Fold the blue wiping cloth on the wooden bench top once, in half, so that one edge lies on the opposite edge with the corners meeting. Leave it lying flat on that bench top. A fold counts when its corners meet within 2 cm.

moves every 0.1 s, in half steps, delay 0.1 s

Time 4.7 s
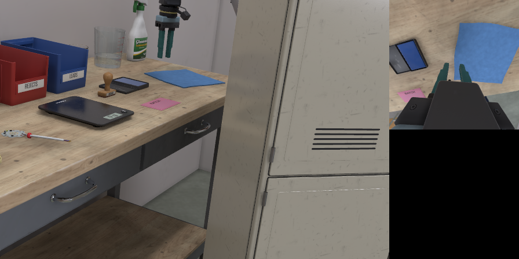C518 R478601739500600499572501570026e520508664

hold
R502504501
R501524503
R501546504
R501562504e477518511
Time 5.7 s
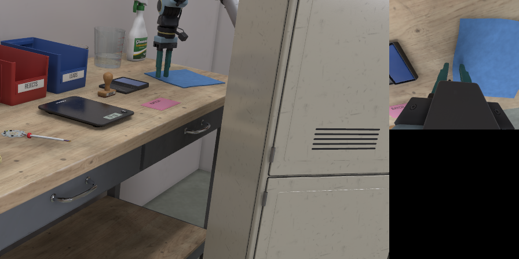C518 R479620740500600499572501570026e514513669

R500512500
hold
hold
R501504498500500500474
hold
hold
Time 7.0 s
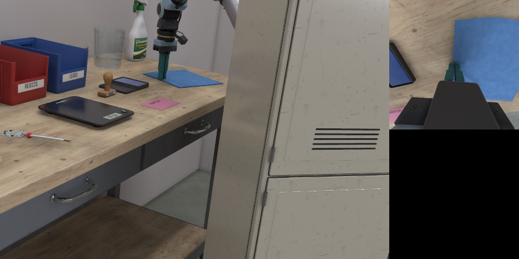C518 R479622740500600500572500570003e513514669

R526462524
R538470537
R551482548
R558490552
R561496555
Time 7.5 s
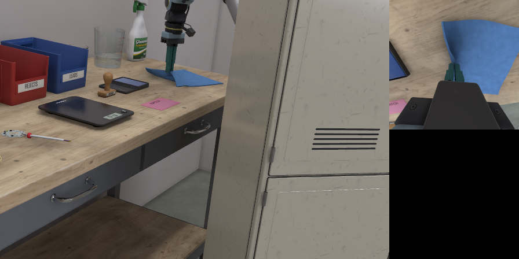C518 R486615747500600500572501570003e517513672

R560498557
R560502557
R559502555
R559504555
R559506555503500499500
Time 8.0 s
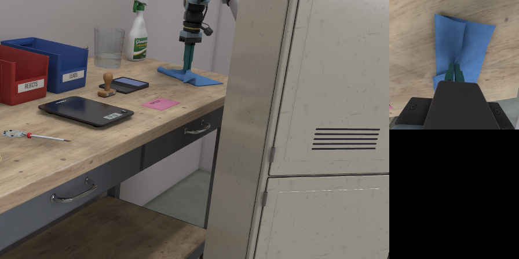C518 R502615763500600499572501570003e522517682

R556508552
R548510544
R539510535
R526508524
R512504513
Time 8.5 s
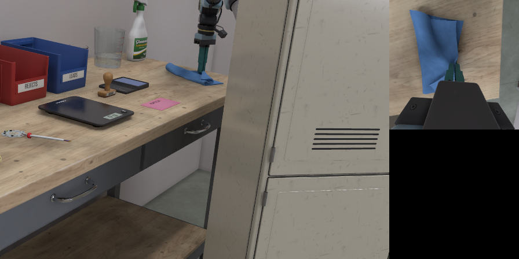C518 R515618776500600500572500570003e527522692

hold
hold
hold
hold
R503494499500500500540
R503490499500500500540
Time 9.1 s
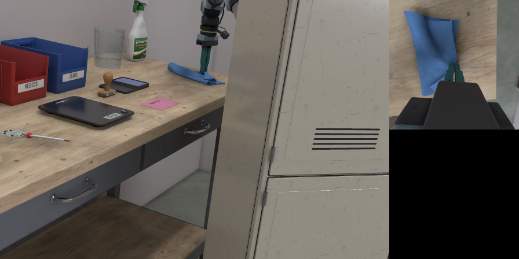C518 R517618777500600500572500570003e527523693

R504484501500500500540
R503478503500500500540
R508464503500500500540
R511450500500500500540
R515434493500500500537
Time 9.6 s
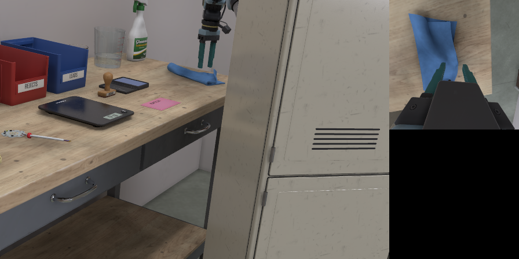C518 R518612778500600500572500570047e528522693

R522426486
R529428476
R534432470
R533440467
R532450469
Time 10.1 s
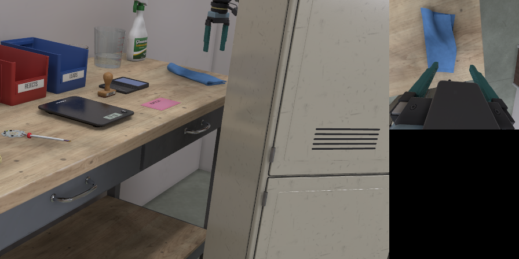C518 R525594773500600501572500570079e534514685

R527464471
R521474478
hold
R503496497
hold
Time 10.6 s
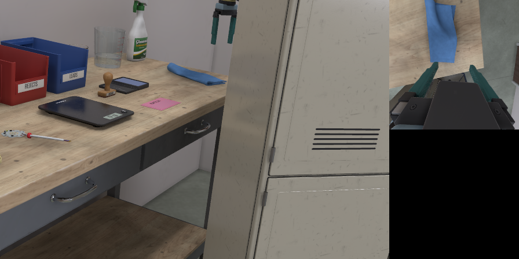C518 R530587767500600500572500570079e538508679

R501498498
R497498501500500500460
R480500514500500500460
R460502530500500500460
R442508543500500500460
R433514551500500500468
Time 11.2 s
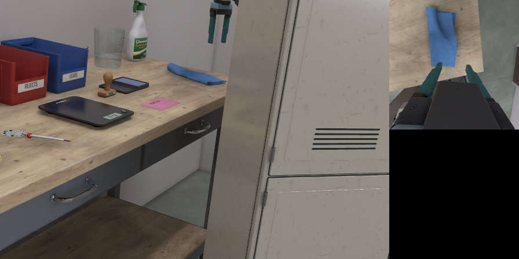C518 R524587772500600500572500569055e535511682

R433524553
R435534551
R441548547
R447558541
R458568534e470556536
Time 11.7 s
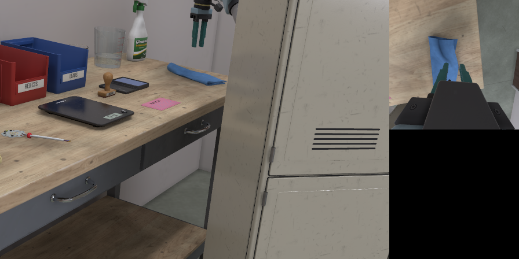C518 R507597785501600500572500569028e527526696

R468576525
R478576515
R488570509
R494556504
R497540501
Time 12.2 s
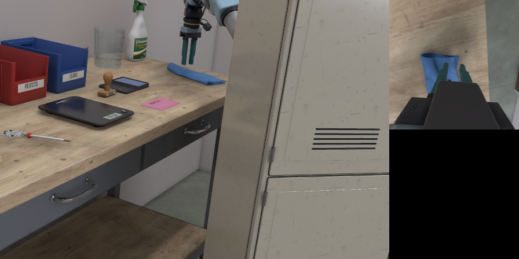C518 R500617790500600500572500569028e521538704

R501518498
R503504499
hold
hold
R501498498500500500472
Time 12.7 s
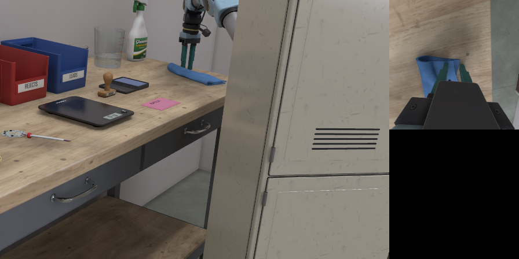C518 R500620791500600500572500569028e520540704

hold
hold
hold
hold
hold
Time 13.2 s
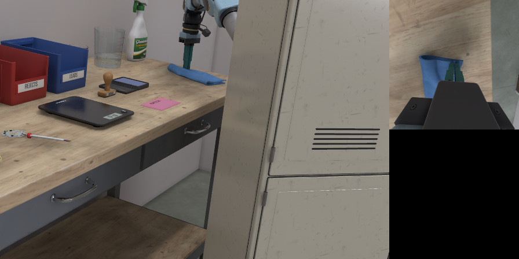C518 R500620790500600500572500569002e520540704

hold
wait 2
R504488501
R505478504
R510476508
R512482508
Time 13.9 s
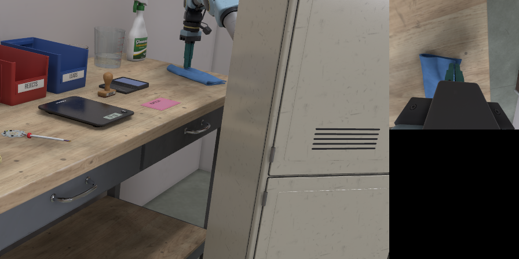C518 R501618791500600500572500569002e521539705

R507498505
R499512497
R498512495
hold
hold
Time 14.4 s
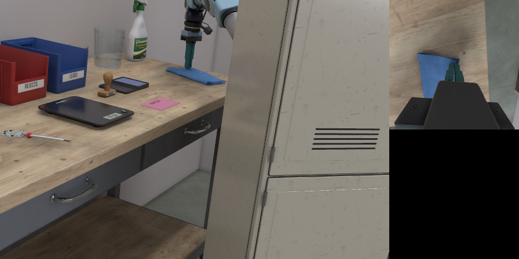C518 R502618792500600500572500569002e521540705

hold
R500494500500500500540
R500492500500500500540
R502484501500500500540
R506476500499500502540
R511460500499500502540
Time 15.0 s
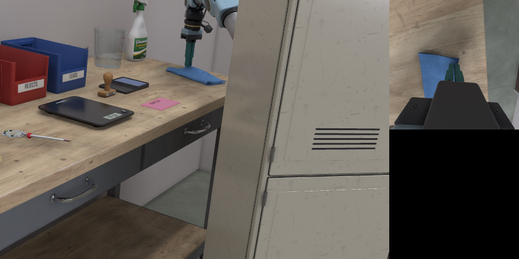C518 R502616792500600500572500570004e522540705

R517444493500500500540
R531432479500500500540
R542430464500500500540
R550436454500500500540
R555444445500500500535
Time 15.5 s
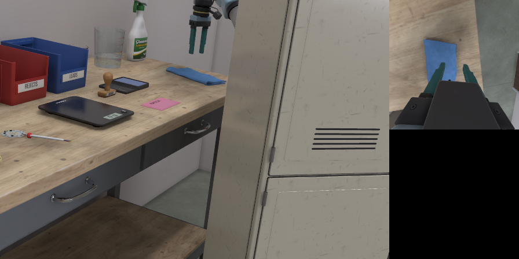C518 R509601787500600500572500570049e526531700

R559452440
R559456440
R557464441
R550470448
R538478458
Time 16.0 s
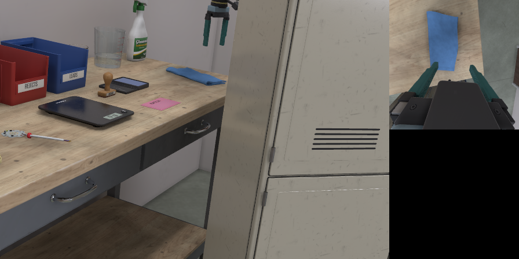C518 R525589772499600500572500569080e534513684

R528484469
R514490484
hold
hold
hold
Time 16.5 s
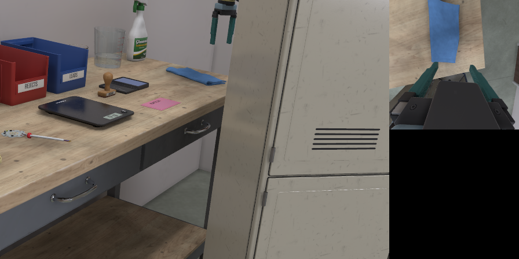C518 R529587767500600500572500570080e538508678

hold
hold
hold
hold
hold
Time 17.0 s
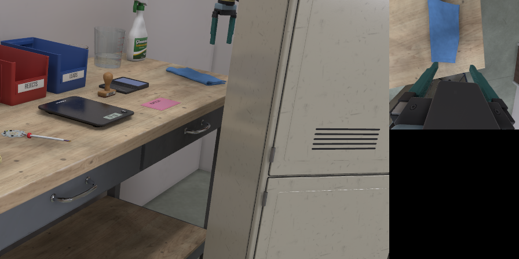C518 R529587767500600500572500570080e537508678

hold
hold
hold
hold
hold
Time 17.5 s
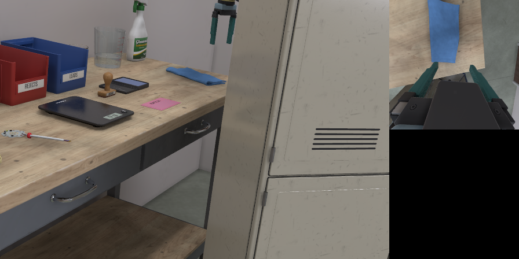C518 R529587767500600500572500570080e537508678

done
